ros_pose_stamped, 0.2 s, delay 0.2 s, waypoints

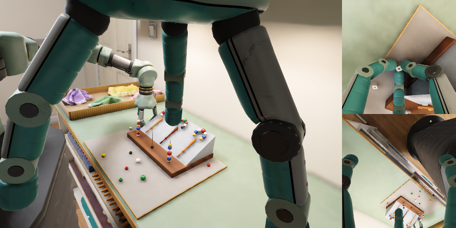R 330 -170 360, 0 0 -100, -57 82 0, 142, tips 0 -82 147, 71 41 147, -71 41 147. L 451 525 23, 0 -3 -100, 100 -9 0, 9, tips 0 12 146, 12 -7 146, -11 -6 146. Base. Camera 299 -282 448, 29 87 -41, 95 -29 7
right_pose: {position: {x: 0.3299, y: -0.1700, z: 0.3603}, orientation: {x: 0.301, y: -0.954, z: -0.001, w: 0.001}}
right_gripper: {position: 0.1421}
right_thumb: {thumb_x: 0.0000, thumb_y: -0.0818, thumb_z: 0.1467}
right_index: {index_x: 0.0707, index_y: 0.0407, index_z: 0.1467}
right_middle: {middle_x: -0.0707, middle_y: 0.0407, middle_z: 0.1467}
left_pose: {position: {x: 0.4515, y: 0.5251, z: 0.0232}, orientation: {x: 0.737, y: 0.676, z: -0.011, w: 0.009}}
left_gripper: {position: 0.0092}
left_thumb: {thumb_x: 0.0000, thumb_y: 0.0119, thumb_z: 0.1459}
left_index: {index_x: 0.0119, index_y: -0.0065, index_z: 0.1458}
left_middle: {middle_x: -0.0106, middle_y: -0.0062, middle_z: 0.1460}
base: {forward: 0.0000, left: 0.0000, turn_left: 0.000}

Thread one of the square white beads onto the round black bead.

right_pose: {position: {x: 0.3296, y: -0.1708, z: 0.3604}, orientation: {x: 0.296, y: -0.955, z: -0.002, w: 0.000}}
left_pose: {position: {x: 0.4511, y: 0.5260, z: 0.0284}, orientation: {x: 0.737, y: 0.676, z: -0.011, w: 0.009}}
left_gripper: {position: 0.0000}
left_thumb: {thumb_x: 0.0000, thumb_y: 0.0094, thumb_z: 0.1447}
left_index: {index_x: 0.0081, index_y: -0.0044, index_z: 0.1439}
left_middle: {middle_x: -0.0070, middle_y: -0.0042, middle_z: 0.1440}
base: {forward: 0.0002, left: 0.0000, turn_left: 0.000}
